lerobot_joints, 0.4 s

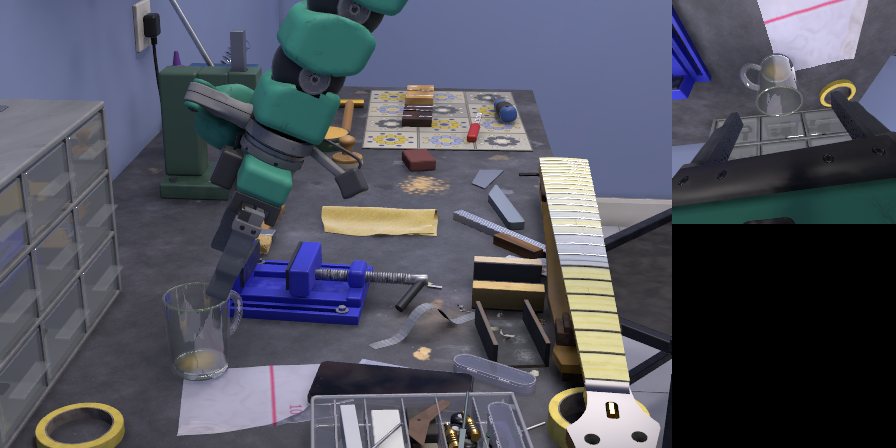R joints -50 14 14 25 -37 5 6, 496 435 125, 24 35 -91, -82 57 0, 107. Torso joints 324. Camera -296 925 527, 73 -58 -37, -63 -78 -1
{"j1.pos": -50.5, "j2.pos": 13.9, "j3.pos": 13.7, "j4.pos": 25.1, "j5.pos": -36.7, "j6.pos": 4.8, "j7.pos": 6.3, "grip.pos": 97, "t1.pos": 324.2}

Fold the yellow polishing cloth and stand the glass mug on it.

{"j1.pos": -50.8, "j2.pos": 14.5, "j3.pos": 14.3, "j4.pos": 24.8, "j5.pos": -36.8, "j6.pos": 4.4, "j7.pos": 5.5, "grip.pos": 94, "t1.pos": 324.1}
